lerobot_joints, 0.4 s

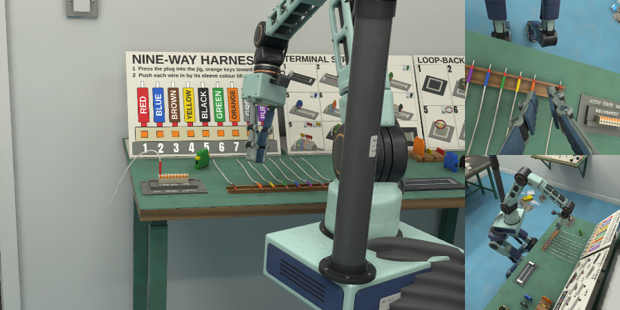R joints 24 26 12 98 7 74 -24, 440 -57 87, -25 26 -93, -11 95 30, 20. Torso joints 230. Base. Camera -752 818 520, 79 -54 -28, -55 -83 5
{"j1.pos": 24.4, "j2.pos": 26.2, "j3.pos": 11.8, "j4.pos": 97.9, "j5.pos": 6.6, "j6.pos": 74.3, "j7.pos": -24.4, "grip.pos": 14, "t1.pos": 229.7, "forward.pos": 0.0, "left.pos": 0.0, "turn_left.pos": 0.0}

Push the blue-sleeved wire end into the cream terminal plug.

{"j1.pos": 20.8, "j2.pos": 39.7, "j3.pos": 2.8, "j4.pos": 84.1, "j5.pos": 0.4, "j6.pos": 92.3, "j7.pos": -3.1, "grip.pos": 14, "t1.pos": 229.7, "forward.pos": -0.2, "left.pos": -0.1, "turn_left.pos": 0.0}
